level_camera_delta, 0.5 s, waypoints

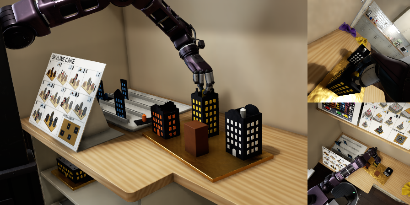R 137 320 1077, 1 100 -2, 49 -3 -87, 12, tips 13 27 104, 20 52 105, 5 52 105, -8 33 54, -18 33 49. Base. Camera 486, -2 31 95, 100 8 0

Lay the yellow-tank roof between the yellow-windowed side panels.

R500501500500500500506t500498500i500502500m500502500r500500501l500500501 B501500500
